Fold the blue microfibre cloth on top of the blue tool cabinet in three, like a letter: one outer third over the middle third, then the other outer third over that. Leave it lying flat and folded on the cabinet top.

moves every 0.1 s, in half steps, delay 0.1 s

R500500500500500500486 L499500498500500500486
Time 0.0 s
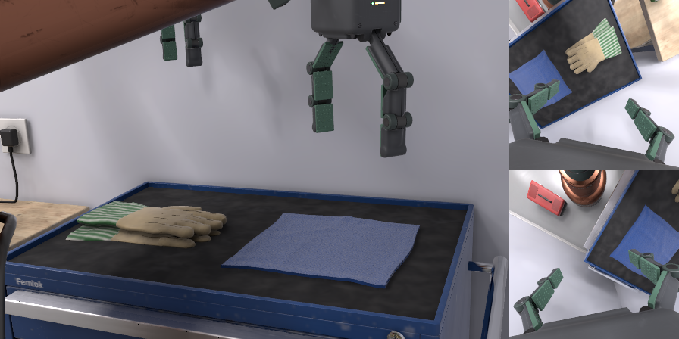C514 R526537430500600500462500592138e511482345 L466522537500600500462500592138e378471530

R492502509500496500500 L507502496500496500500
R482506522501490498460 L519508494500490500460
R464514547503480497464 L538520488500480500500
R452522567503470495460 L555534483499472498460
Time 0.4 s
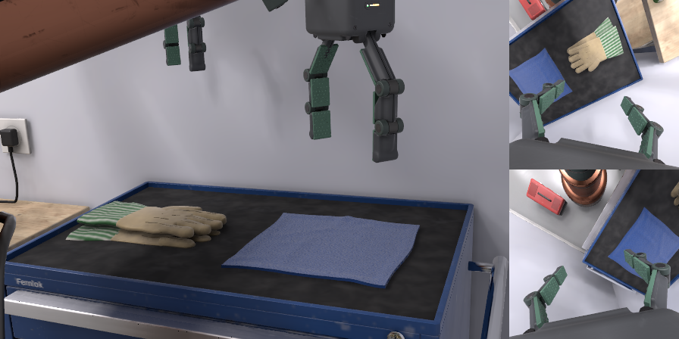C514 R524538433501600501459500591120e511482346 L468523536500600500459500591119e379471530

R439532581503464495460 L566544477499466498460
R437536586504464493460 L571550478499462498460
R437542586504464493460 L569556479498462499460
R438544584505464494460 L570562476499464498460
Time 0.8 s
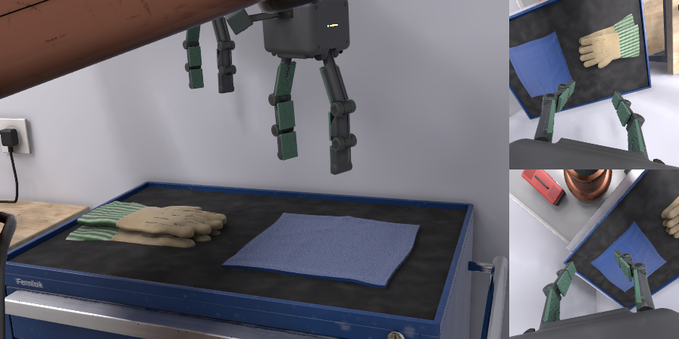C514 R513543447504600503440500580084e509484357 L480531533500600499440501580082e389472529

R439550581505464494461 L566570477499466498463e558514492
R441554579505464494500 L567576479499466498500e560514490
R444560576505466494500 L563582481499466496500e556518491
R445564573505468494500 L561588479499468496500
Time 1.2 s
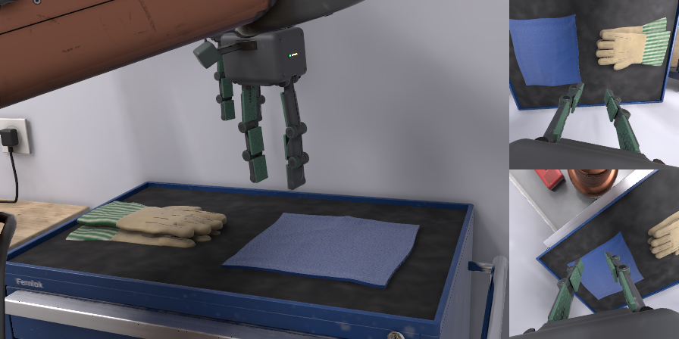C514 R502553462506600506423501564048e506488370 L492544529501600499424501565046e401474528

R448568568505470494500 L555594481499470496500
R452570563505474494500 L552598484499474498500
R460568554505476496500 L544598486499476498500
R466568546503480497500 L538596486501480498500e544536493
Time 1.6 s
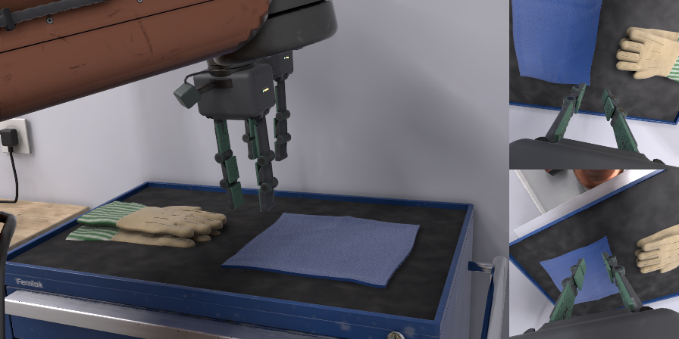C514 R493565475508599509413503549040e501495382 L503561526502600498413503550041e411480526

R475558533503484497500 L528580489501484498500
R480542523501490498500 L520558492501490498500
R490524514502494499500 L510534497499494498500
L505514496
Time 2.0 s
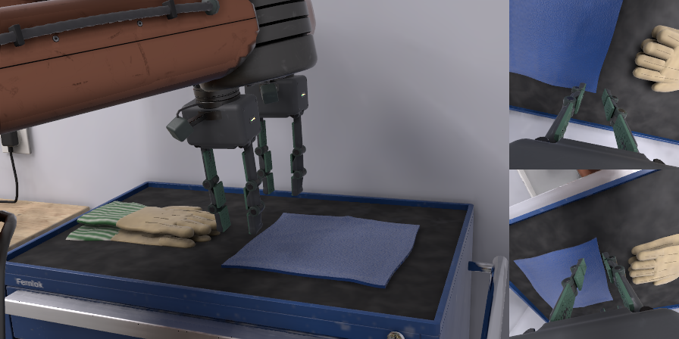C514 R489575481509599511409504541040e497501389 L508576524503600499409503541041e419487525

R498504501
L499500498
hold
hold
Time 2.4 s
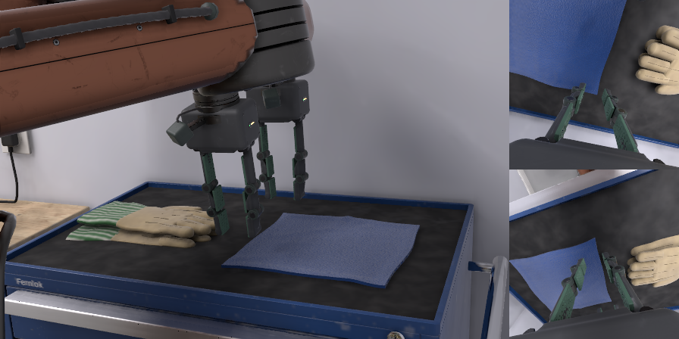C514 R488576481509599511409503540040e497502389 L508576524503600498409503540041e419487525

hold
R498516499 L498516499
R497534497 L497532497
R497548497 L497546497
R500546500 L502546499
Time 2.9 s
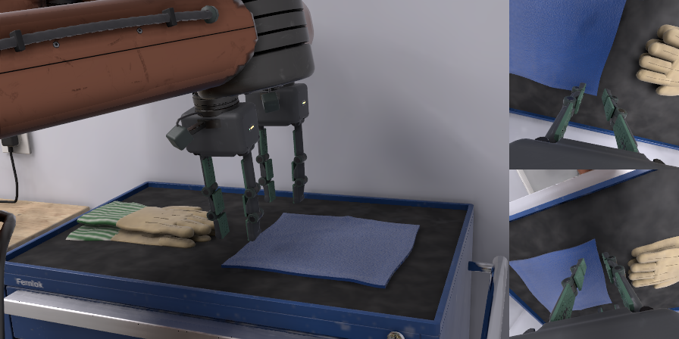C514 R488579481508599511409503540040e497503389 L508579524503600498409503540041e419488525

R500536500 L499538498
R499526498 L499528498
R499518498 L499518498
R499514498500500500490 L499514498500500500490
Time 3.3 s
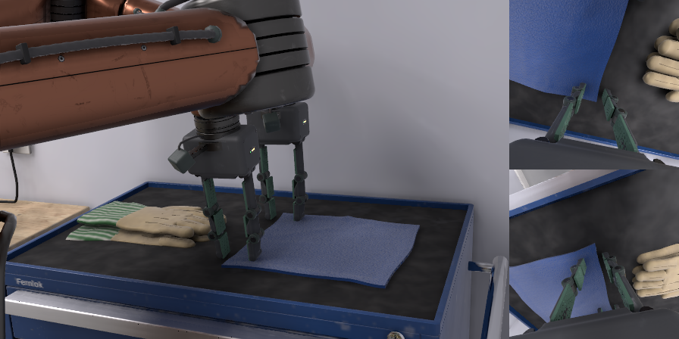C514 R488586481508599511409503540040e497507389 L508586524503600498409503540041e420492525

R503514497500500500500 L503514497
R509514495500500500482 L507512496501500502483
R510514493 L507512496e516500491
R510512493501500502490 L507512496501500502490
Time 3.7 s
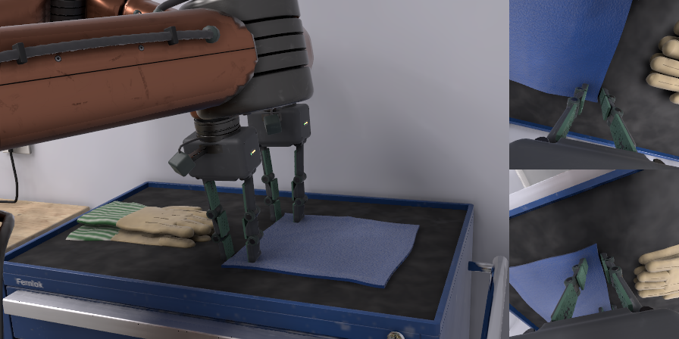C514 R489586481510599511409504541029e497507389 L509586523504600498409505540026e421493525

R510512493501500502490 L509512495501500502490
R512512492499500502490 L511512495499500502490
R511512495499500502494 L509510495501500504494
R507510496 L505510496501500502495
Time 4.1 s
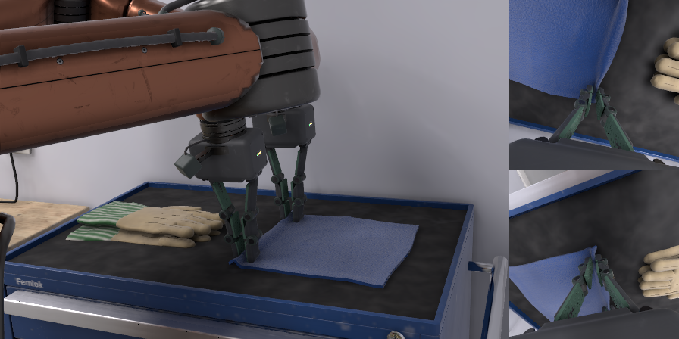C514 R491586480510599512409504540008e499508388 L511587522504600499409505540009e423492524

R505508496 L504508499
hold
R503506497 L500506500
R503504497 L500502500
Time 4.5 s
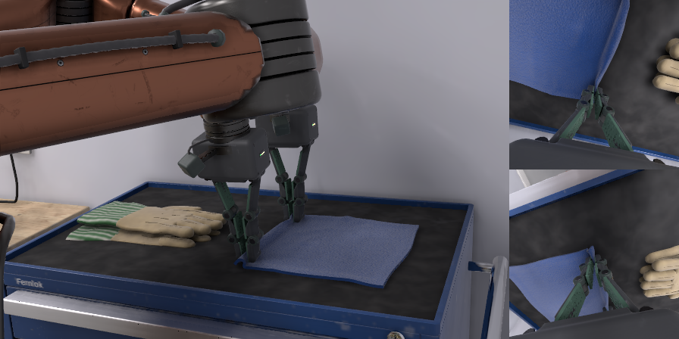C514 R492586480509599511409504540006e499508387 L512587522504600499409504540005e424493523

R503494497501500504500 L502494499502500506500
R505484496502500508500 L503484497502500508500
R510472493 L509472495
R514466491 L513464494
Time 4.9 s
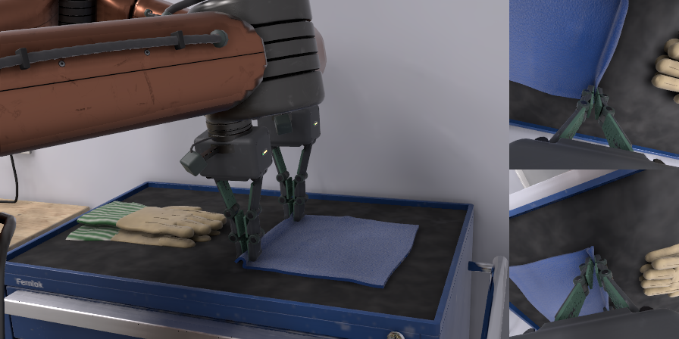C514 R492586479507599512409502541006e500508386 L512586522501600499409502540005e426492522

R508472493 L509472495
hold
R500498500 L502498499
hold
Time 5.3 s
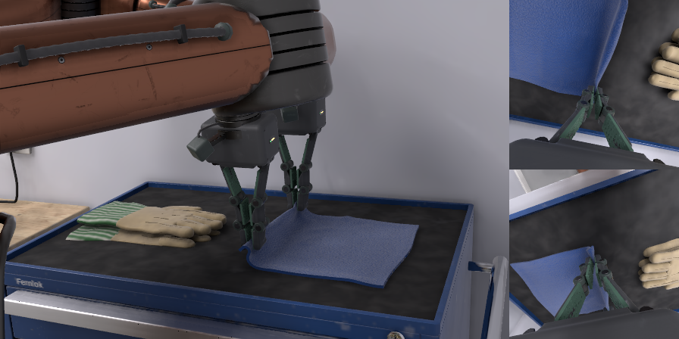C514 R494581478506599513409500540006e501506384 L514581521500600500409500540005e427491521

hold
hold
hold
R509490495 L509490495
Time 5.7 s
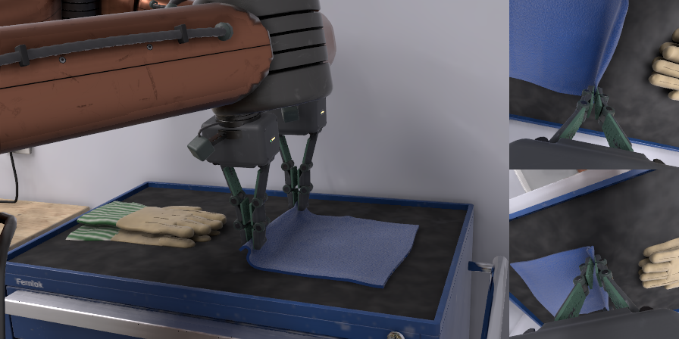C514 R494581479506599512409500541006e501506384 L514581521500600500409500540005e427491521

R520480490 L519480492
R533474484 L533474484
R542478479 L540478479501502502500
R545488478 L545488478
